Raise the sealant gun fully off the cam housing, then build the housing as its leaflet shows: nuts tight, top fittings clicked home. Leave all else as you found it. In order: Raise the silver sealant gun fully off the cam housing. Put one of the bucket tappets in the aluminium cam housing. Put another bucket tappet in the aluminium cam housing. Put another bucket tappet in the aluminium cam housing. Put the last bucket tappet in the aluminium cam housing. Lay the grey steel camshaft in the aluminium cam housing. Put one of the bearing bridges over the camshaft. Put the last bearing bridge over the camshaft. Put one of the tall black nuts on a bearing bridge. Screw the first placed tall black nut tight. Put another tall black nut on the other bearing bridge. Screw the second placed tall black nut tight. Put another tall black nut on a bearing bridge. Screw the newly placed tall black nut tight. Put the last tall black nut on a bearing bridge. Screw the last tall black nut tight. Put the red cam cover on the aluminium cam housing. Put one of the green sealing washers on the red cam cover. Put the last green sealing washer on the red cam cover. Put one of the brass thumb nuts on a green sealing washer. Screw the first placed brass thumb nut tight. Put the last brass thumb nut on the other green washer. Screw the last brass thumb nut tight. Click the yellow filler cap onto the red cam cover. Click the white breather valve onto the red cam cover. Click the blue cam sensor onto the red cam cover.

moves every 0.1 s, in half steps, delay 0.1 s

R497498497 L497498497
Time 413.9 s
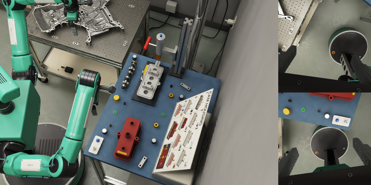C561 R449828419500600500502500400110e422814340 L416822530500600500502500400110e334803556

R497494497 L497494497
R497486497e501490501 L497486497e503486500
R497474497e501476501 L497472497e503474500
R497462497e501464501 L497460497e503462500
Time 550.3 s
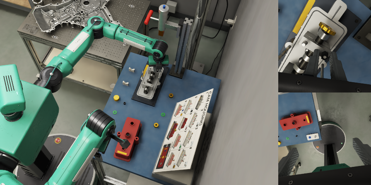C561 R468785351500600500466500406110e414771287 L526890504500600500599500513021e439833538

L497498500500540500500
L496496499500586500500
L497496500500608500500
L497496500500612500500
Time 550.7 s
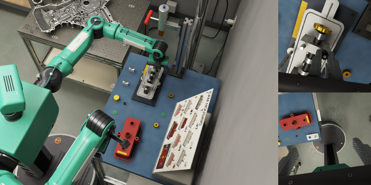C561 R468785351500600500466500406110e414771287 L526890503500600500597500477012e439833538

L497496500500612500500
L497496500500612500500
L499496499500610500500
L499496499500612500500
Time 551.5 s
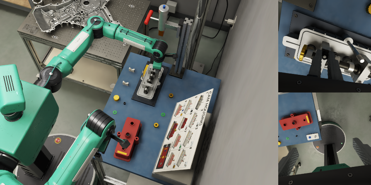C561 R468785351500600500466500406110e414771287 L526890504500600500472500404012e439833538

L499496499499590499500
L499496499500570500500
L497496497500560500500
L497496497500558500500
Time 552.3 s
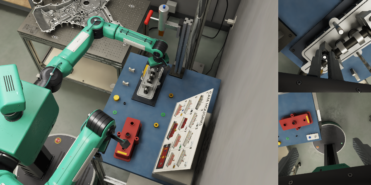C561 R468785351500600500466500406110e414771287 L526890504500600500405500470013e439833538

L497498500500504500500
hold
L499498499500502500515
L499498499500502500509
hold
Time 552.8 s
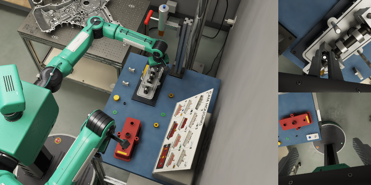C561 R468785351500600500466500406110e414771287 L526890504500600500404500473014e439833538

L496496499
L496492499
L491468494500494500500
L484444487500484500500
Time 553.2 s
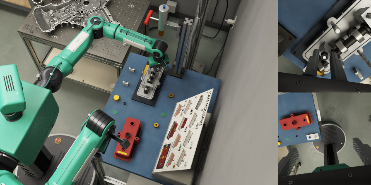C561 R468785351500600500466500406110e414771287 L526890503500600500403500474022e439833538

L467440470501460499500
L450456454500434500509
L442480445500422500500
L439500445500418500500
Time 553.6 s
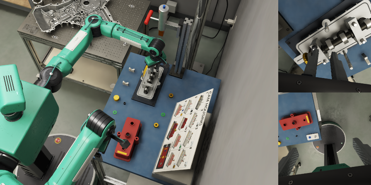C561 R468785351500600500466500406110e414771287 L521880498501600500414500449031e436831539

L437512444499418501500
L439514445499420501500
L437516444499418501500
L435516444499418501500
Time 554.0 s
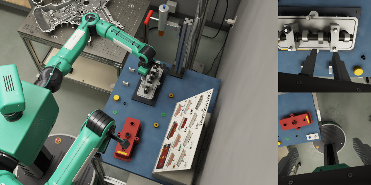C561 R468785351500600500466500406110e414771287 L508881487500600500457500410031e432831541

L436518445499418501500
L436516445500418500500
L437518447500418500500
L440518447499420501500
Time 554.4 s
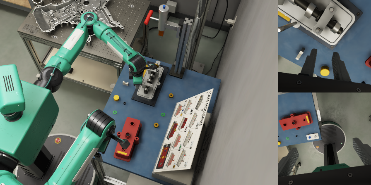C561 R468785351500600500466500406110e414771287 L495885475500600500516500401031e430830542

L440524447499420501500
L443530447499424501500
L453538456500438500500
L463544469500452500500
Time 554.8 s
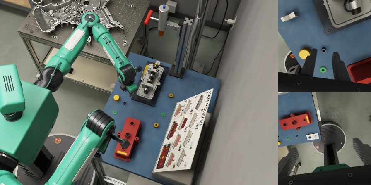C561 R468785351500600500466500406110e414771287 L483891464500600500566500425031e432831542

L480538483499474499500
L490528493497490500500e507500499
L497514497e506498497
L499502499500500500500e506498500
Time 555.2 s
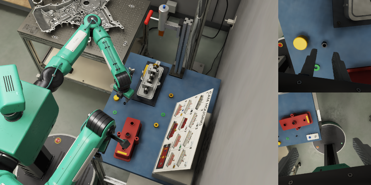C561 R468785351500600500466500406110e414770287 L479899460500600500581500442031e433833541

hold
hold
L497504500500488500500
L499510501500476500500
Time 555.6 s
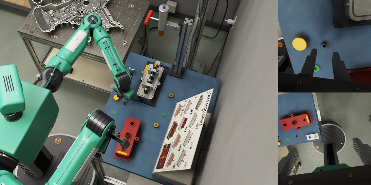C561 R468785351500600500466500406110e414771287 L479899460500600500581500442031e434832541

L499514501501466499500
L499516499501462499500
L499516499500460500500
L499518501500462500500
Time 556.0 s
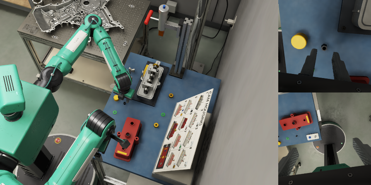C561 R468785351500600500466500406110e414771287 L479902460500600500592500461031e434833540

L499522501501464499500
L497528500501468499500
L497528500500480500500
L497524500
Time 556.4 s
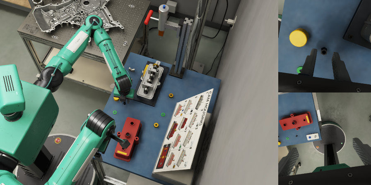C561 R468785351500600500466500406110e414771287 L479908461500600501599500487031e435834540

L497514500
hold
L497498497
L497496497500500500469
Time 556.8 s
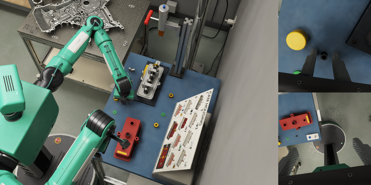C561 R468785351500600500466500406110e414771287 L479911461500600500599500490031e435835540

hold
hold
hold
hold
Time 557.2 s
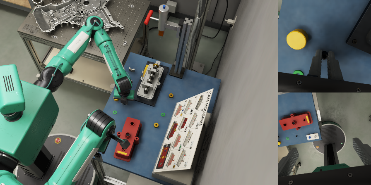C561 R468785351500600500466500406110e414771287 L479911461500600500599500490012e435835540

hold
L503472503501498499500
L510446510501492499500
L528426522500478500500
L545422537500466500500
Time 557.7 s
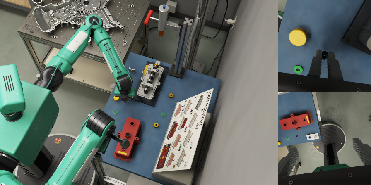C561 R468785351500600500466500406110e414771287 L481904462500600501600500494012e434833540

L557428545500458500500
L558436549500456500500
L557444548501458499500
L553452544501460499500
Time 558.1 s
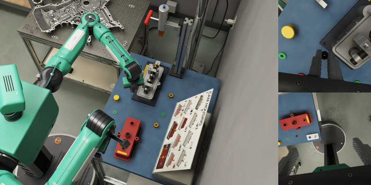C561 R468785351500600500466500406110e414771287 L493890472500600500597500524012e432831542

L547458538500464497500
L540466534501468499500
L534474531501472499500
L528482525500476500500
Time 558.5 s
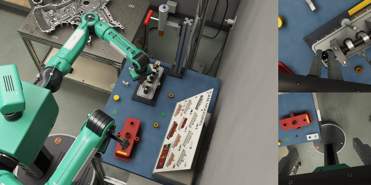C561 R468785351500600500466500406110e414771287 L503882480500600500588500548012e432830541

L520496517500484500500
L511508508501490499500
L503512503
L499506501
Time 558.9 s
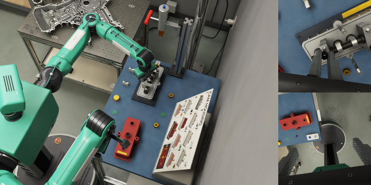C561 R468785351500600500466500406110e414771287 L507883483500600501582499557012e433831541

L497502500
hold
L497498497
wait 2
L497500497499500501500
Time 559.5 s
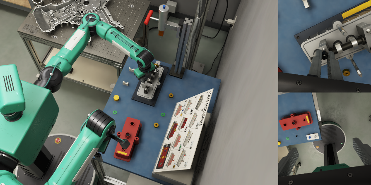C561 R468785351500600500466500406110e414771287 L507883484501600501582499557012e433831541

L497504497
L497506497
L497508497
L496510499
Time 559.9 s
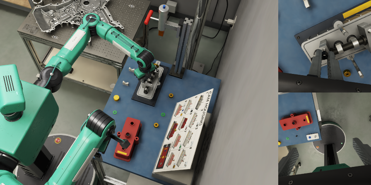C561 R468785351500600500466500406110e414771287 L507884483500600500582500557012e434831541

L497510500
L497508500
L499508499
L497508497
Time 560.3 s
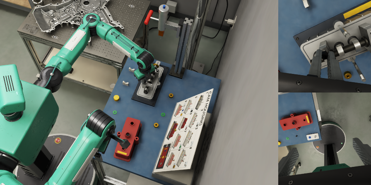C561 R468785351500600500466500406110e414771287 L507887483500600500582500557012e433831541

L497508497
L497512497
L497516497
L499498499
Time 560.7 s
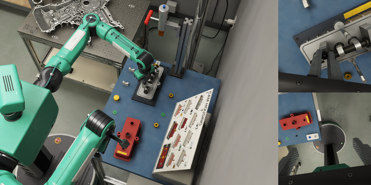C561 R468785351500600500466500406110e414770287 L507888483500600500582500557012e434831541

hold
hold
hold
hold
